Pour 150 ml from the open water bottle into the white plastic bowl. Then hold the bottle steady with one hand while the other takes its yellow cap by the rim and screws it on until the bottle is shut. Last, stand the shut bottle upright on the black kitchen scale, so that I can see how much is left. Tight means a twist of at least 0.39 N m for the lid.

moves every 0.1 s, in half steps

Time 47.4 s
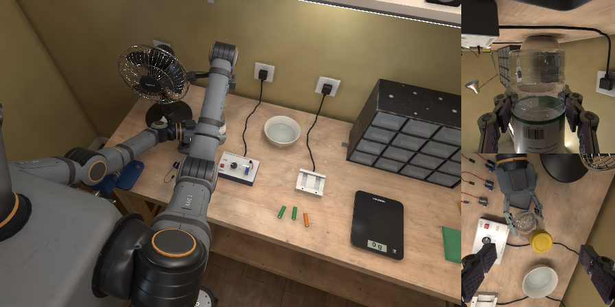C556 R494675420489596526500474597105e483653332 L495716422597519517482501598058e405666349

R497496486529436485500
R499496485530438483500
R499496485529438481500
R499498485531438480500
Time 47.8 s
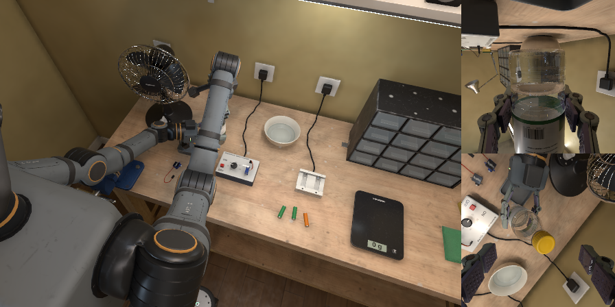C556 R493675418486592537464461585105e482659327 L495716422597519517482501598058e405666349

R499500485532440478500
R502504487534442477500
R502506487536444476500
R502508487537444474500
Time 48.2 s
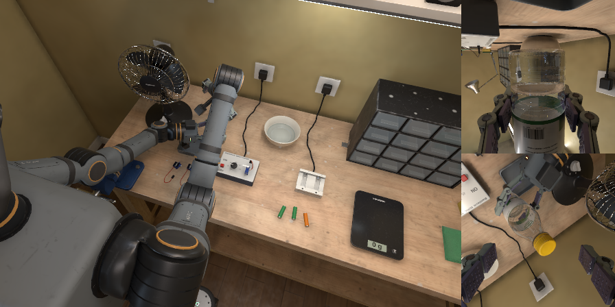C556 R494675416483587547438454563105e481666321 L495716422597519517482501598058e405666349

R501510485537446474500
R501514485538446471500
R501518485540448470500
R500522483541450468500
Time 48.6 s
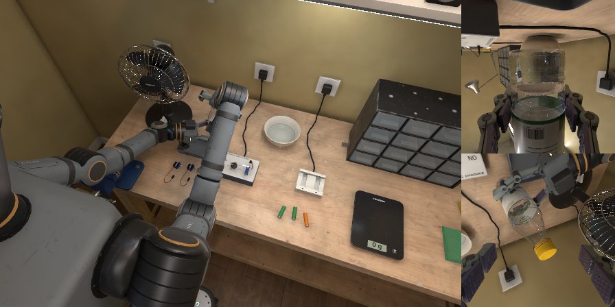C556 R494678414479577560414456527105e481672313 L495716422597519517482501598058e405666349

R502524482541452468500
R501528480543454467500
R503534480545456466500
R506542476546458464500
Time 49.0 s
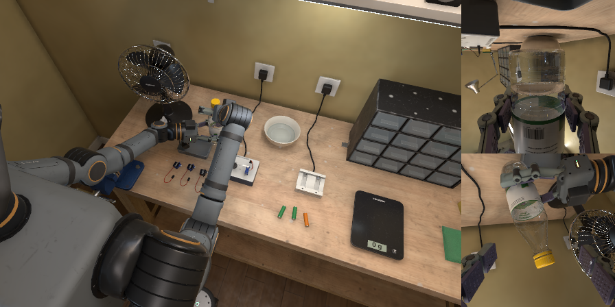C556 R494682412475566571405471493105e483679302 L495716422597519517482501598058e405666349

R511548472548462461500
R507558485545468465500
R498566513535476472500
R487570545523486481500
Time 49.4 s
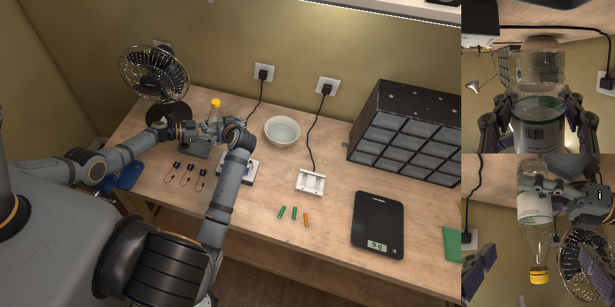C556 R496691409472553580405494470105e485683290 L495716422597519517482501598058e405665350

R476566568
R472554574
R475540565
R480524545
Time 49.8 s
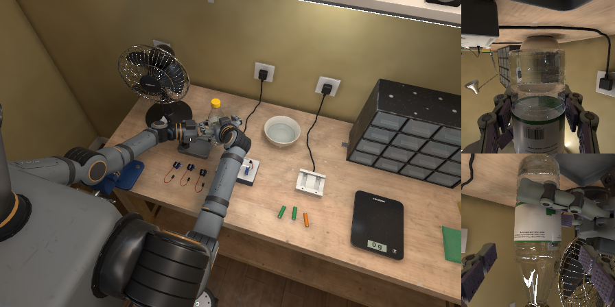C556 R492701421471550582406500467105e482681297 L495716422597519517482501598058e405665350

R487512524
hold
hold
hold
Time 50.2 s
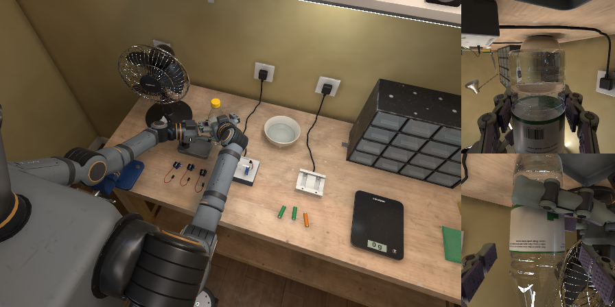C556 R491703424472550582405500468105e482680300 L495716422597519517482501598058e405666349

hold
hold
hold
R497496499
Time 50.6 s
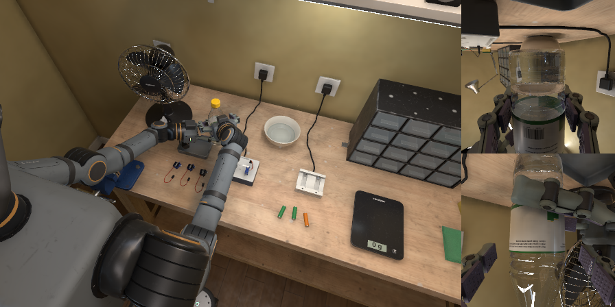C556 R491703424472550582405500468105e482680300 L495716422597519517482501598058e405666349

R498496501
hold
hold
hold
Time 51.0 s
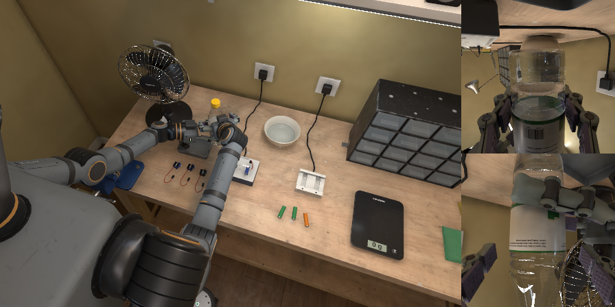C556 R491703424472550582405500468105e482680300 L495716422597519517482501598058e405666349

hold
R499498496502500499460
R499498496502500499460
R499498496500500500460
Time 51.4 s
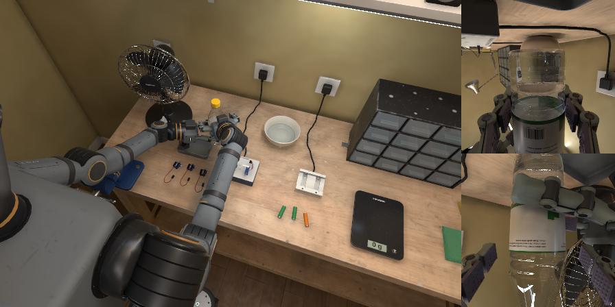C556 R491703424472550582405500468105e482680300 L495716422597519517482501598058e405665349

R499496498500500500500
R499496498500500500460
R499498498500500500466
hold
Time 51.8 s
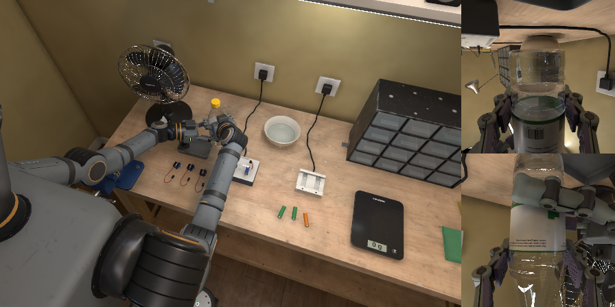C556 R491703424472550582405500468065e482680300 L495716422597519517482501598058e405666349

hold
hold
hold
hold
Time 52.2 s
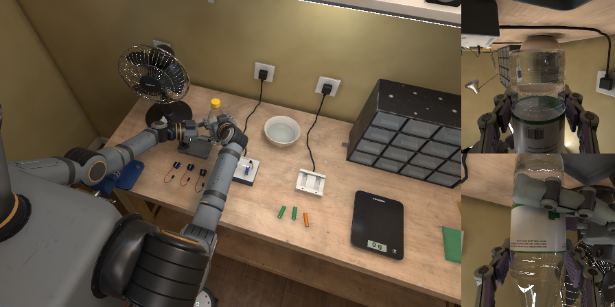C556 R491703424472550582405500468062e482680300 L495716422597519517482501598058e405666349

hold
hold
hold
hold
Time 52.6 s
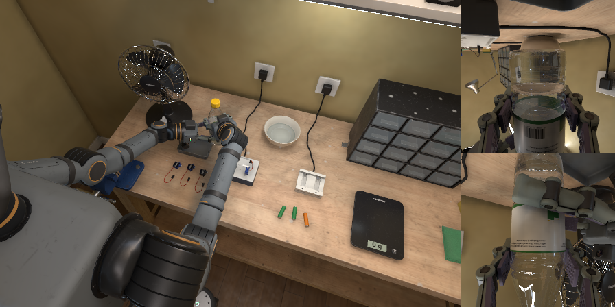C556 R491703424472550582405500468060e482680300 L495716422597519517482501598057e405666350

hold
L499496496500500500540
hold
hold
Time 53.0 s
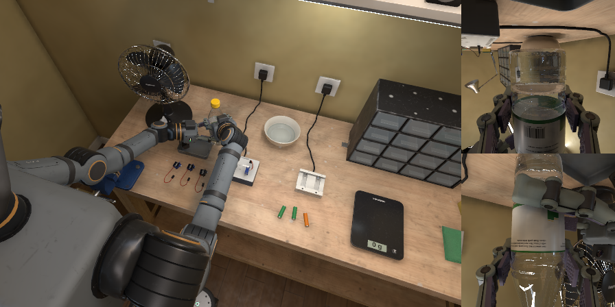C556 R491703424472550582405500468060e482680300 L495716422597518517482501598062e406665350

hold
R499496498500500500490 L496496495
hold
hold
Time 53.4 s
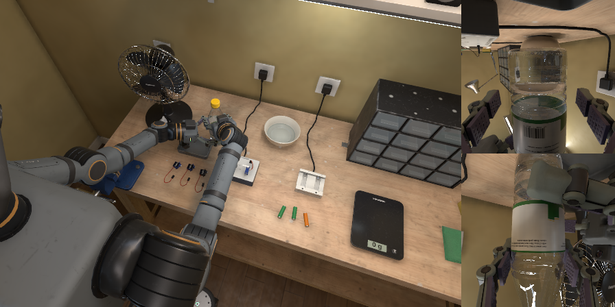C556 R491703424472550582405500468059e482680300 L495716422597519517482501598098e405665350

hold
hold
hold
L493494494
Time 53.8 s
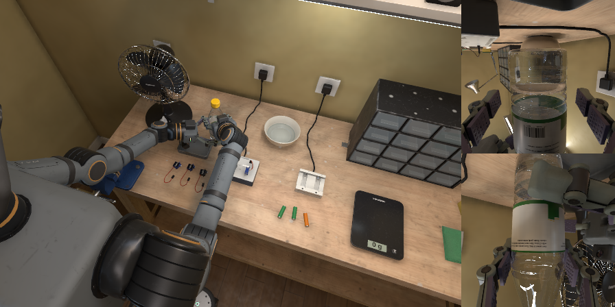C556 R491703424472550582405500468059e482680300 L495716422597519517482501598098e405665350

L485492493
R497496497 L471490491
L455488489
R504494492502502499500 L439484484
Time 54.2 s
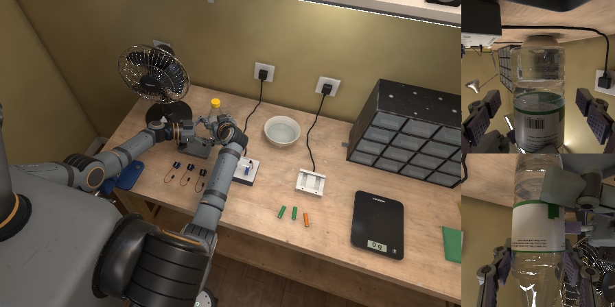C556 R491703424472550582405500468059e482680300 L492716421597519517482501598098e403670346

R522488484502508499500 L419480476
R544484473500516500500 L410476469
R563478464500524500500 L409474465
R581474453500532500500 L419474464
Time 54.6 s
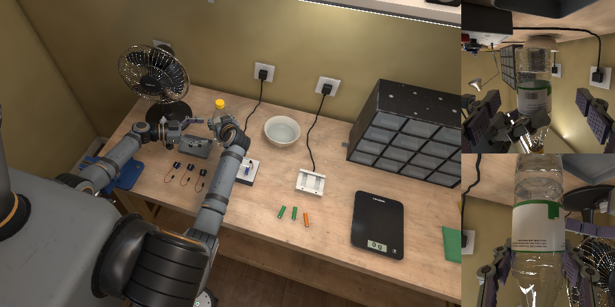C556 R496701421477550584403500474059e483681297 L479713418597519518482501598098e394678335

R598470447500538500500 L433478469
R610470440500544500500 L453484477
R622470436500548500500 L474490486
R626474432501550497500
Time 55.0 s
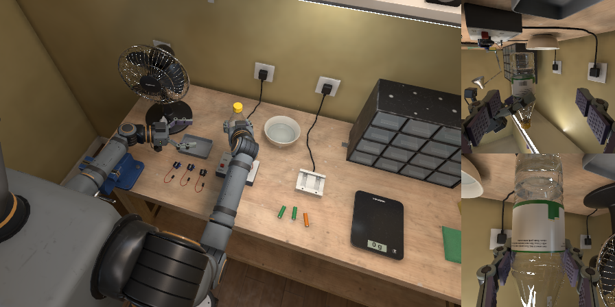C556 R513697413496550586400499496059e488683288 L470710414597519517482501598098e387682329

R628476430501550497500
R630480429501550497500
R629482427500550500500
R629486427500550500500
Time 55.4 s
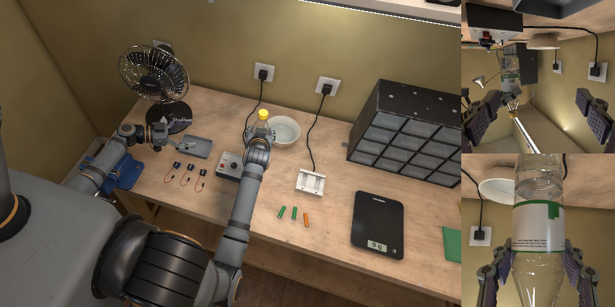C556 R533694402519550584402500522059e498684278 L470710414597519517482501598098e387682329

R628488425500550500500
R628492425501550497500
R628494425501550497500
R627498424501550497500
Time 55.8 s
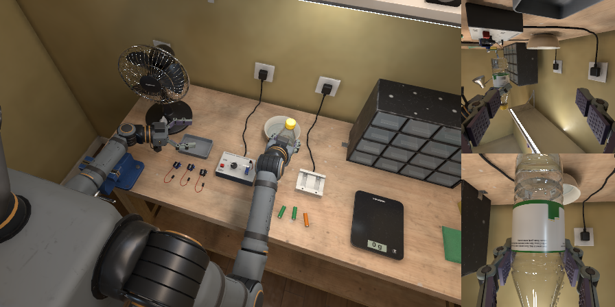C556 R554693390540550577412499547059e509680270 L470710414597519517482501598098e387682329

R627500422499550498500
R626504420499548498500
R626504420499548498500
R626506420500548500500
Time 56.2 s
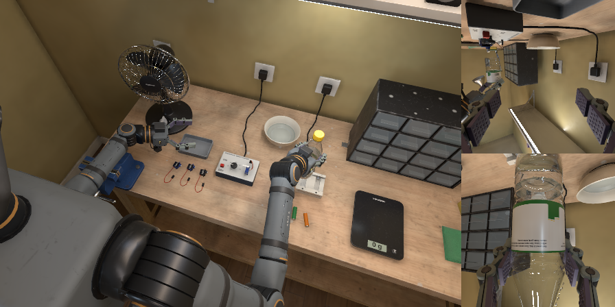C556 R574694379558550564426500568059e519675264 L470710414597519517482501598098e387682329

R626506420500548500500
R625508418499548498500
R625508418499546498500
R623508417499546498500
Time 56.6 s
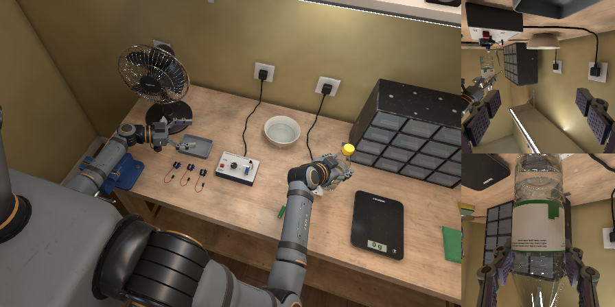C556 R594695366572550547446499584059e526670262 L470710414597519517482501598098e387682329

R623508417499546498500
R621508417500546500500
R621508417500546500500
R617514419500542500500
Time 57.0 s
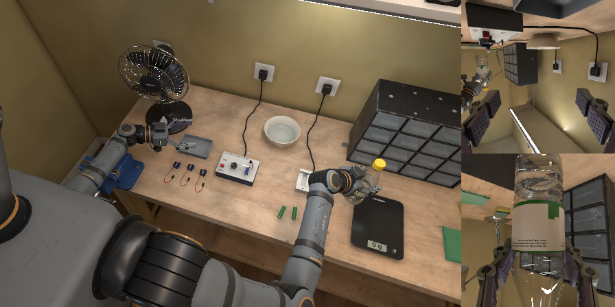C556 R614697354582550528467499595059e531666265 L470710414597519517482501598098e387682329

R610522423499532498500
R593534434499522498500
R571548449
R546556464
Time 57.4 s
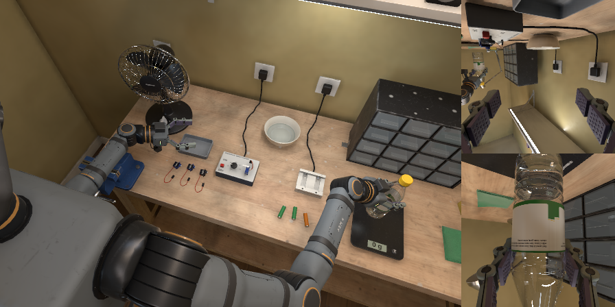C556 R631702344585550516482499598059e534663269 L470710414597519517482501598098e387682329

R524558478
R509546488
R500528494
hold
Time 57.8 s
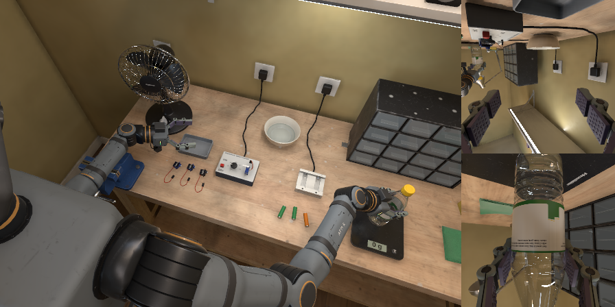C556 R635711341586549515482500598059e533664273 L470710414597519517482501598098e387682329

hold
hold
hold
hold
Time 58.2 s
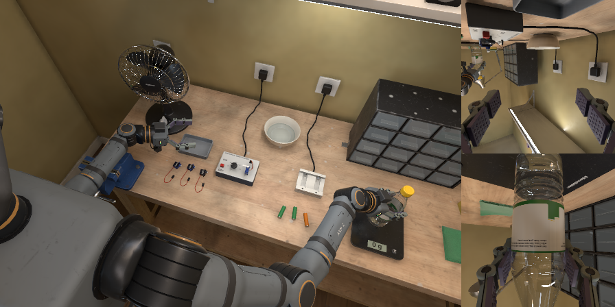C556 R635711341585550515482500598059e532665273 L470710414597519517482501598098e387682329

hold
R496494499 L495496498
hold
L493496498
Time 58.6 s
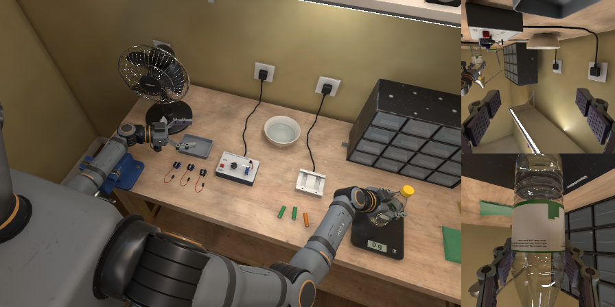C556 R634711341585550515482500598059e532665273 L470710414597519517482501598098e387682329

hold
hold
hold
hold
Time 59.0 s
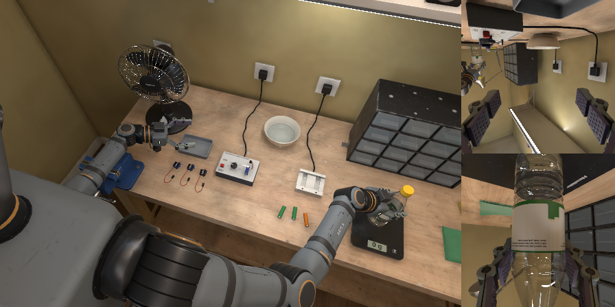C556 R634711341585550515482500598059e532665273 L469710414597519517482501598098e387682329

R497500497
R497502497
R497506497
R496508499
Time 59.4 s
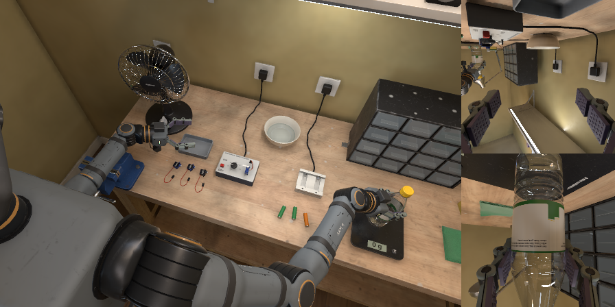C556 R634712341585550515482500598059e532665273 L469710414597519517482501598098e387682329

R496508499
R497496499
R497496499
hold
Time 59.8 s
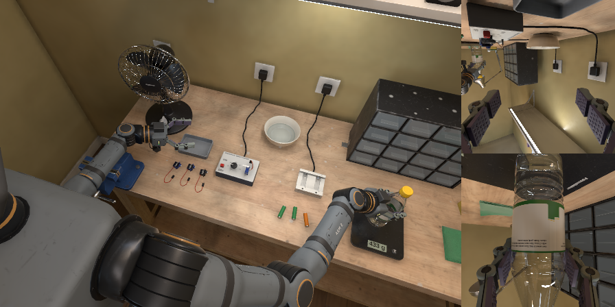C556 R634712341586549515482500598059e532665274 L469710414597519517482501598098e387682329

hold
hold
hold
R497496499500500500540
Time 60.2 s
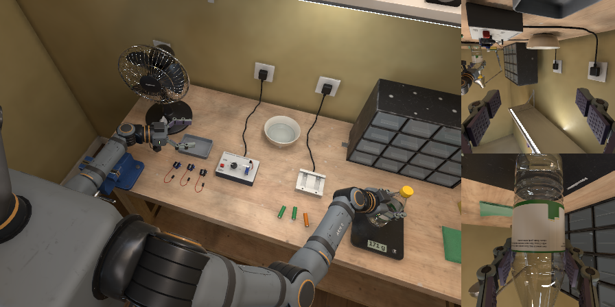C556 R634712341586549515482500598059e532665273 L469710414597519517482501598098e387682329

R497496499500500500540
R497496499500500500540
R497496499500500500540
R497496499500500500540
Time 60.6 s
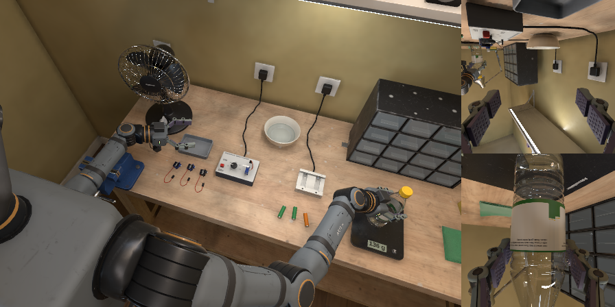C556 R634712341585550515482500598076e532665273 L469710414597519517482501598098e387682329

R497496497500500500530
hold
hold
hold
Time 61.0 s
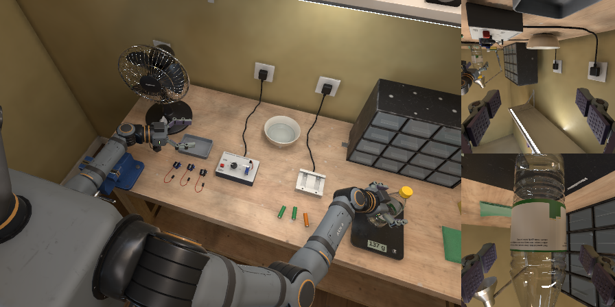C556 R634712341585550515482500598106e532665273 L469710414597519517482501598098e387682329

hold
R495494498
R483486495
R468476493
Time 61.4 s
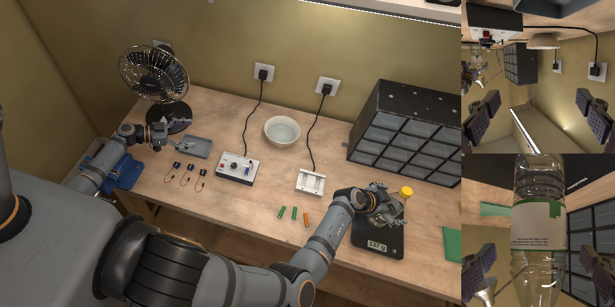C556 R634712341585550515482500598106e532665272 L469710414597519517482501598098e387682329

R449464489
R433454486
R420444485
R413440483
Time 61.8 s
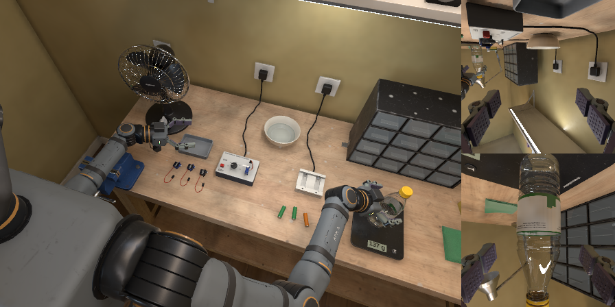C556 R625706339585549516482500598106e533664262 L469710414597519517482501598098e387682329

R414440485
R422446486
R436456487
R449466489
